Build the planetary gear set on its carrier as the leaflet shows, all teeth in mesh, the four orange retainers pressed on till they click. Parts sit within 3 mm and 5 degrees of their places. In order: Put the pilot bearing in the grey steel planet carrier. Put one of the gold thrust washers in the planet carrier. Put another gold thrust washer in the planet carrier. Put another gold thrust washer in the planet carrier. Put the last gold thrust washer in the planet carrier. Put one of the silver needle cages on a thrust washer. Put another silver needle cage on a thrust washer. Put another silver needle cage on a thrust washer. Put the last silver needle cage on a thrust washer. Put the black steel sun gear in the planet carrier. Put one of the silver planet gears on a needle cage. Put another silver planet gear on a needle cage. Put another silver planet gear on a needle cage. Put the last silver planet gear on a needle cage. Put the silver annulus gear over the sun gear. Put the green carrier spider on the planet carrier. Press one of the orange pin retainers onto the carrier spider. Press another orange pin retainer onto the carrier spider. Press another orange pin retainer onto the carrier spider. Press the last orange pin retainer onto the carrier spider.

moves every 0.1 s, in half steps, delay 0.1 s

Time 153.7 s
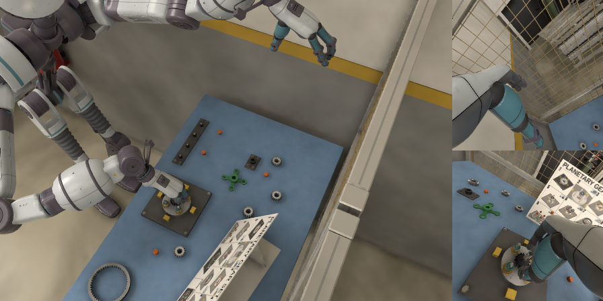C557 R449838423504600507587500451031t521522653i522590655m509555579e317800386 L546694453515598510410509543119t521514652i530370654m506370654e465717530

R500446500m500500507
R500470500m499500507
Rm499499506
Rm500500505
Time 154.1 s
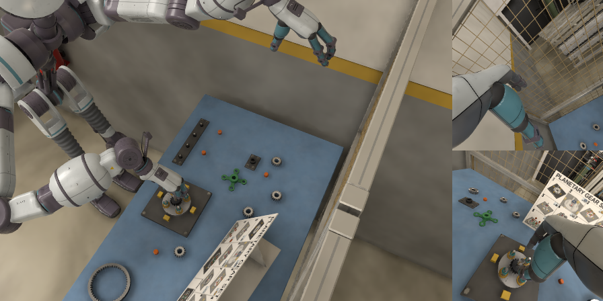C557 R449829423504600507587500451029t522524653i522592655m509554589e319795385 L546694453515598510410509543119t521514652i530370654m506370654e465717530

hold
hold
Rt500499500i500502500m500500501
Rt500491502i501510502m499500513
Rt500478502i503520502m498517542
